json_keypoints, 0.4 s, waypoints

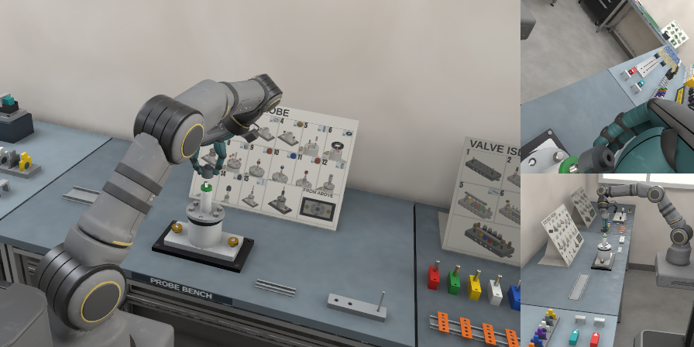R 494 -36 1066, 0 0 -100, -17 99 0, 20, tips 13 23 104, 19 55 105, 6 56 105. Base. Camera -407 -352 1592, 86 19 -48, 26 -96 9
{"arm": {"points": [494.4, -35.5, 1185.6, 497.8, -55.6, 1065.7, 490.8, -15.7, 1065.6], "thumb": [12.7, 22.5, 104.3], "index": [19.4, 55.1, 105.2], "middle": [6.0, 56.2, 104.6]}, "base": [0.0, 0.0, 0.000]}

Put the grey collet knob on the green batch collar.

{"arm": {"points": [489.6, -38.3, 1170.4, 493.4, -48.2, 1050.2, 489.0, -23.2, 1050.7], "thumb": [14.7, 34.6, 101.3], "index": [18.5, 49.2, 104.2], "middle": [6.0, 51.7, 103.7]}, "base": [-0.2, -0.1, 0.000]}
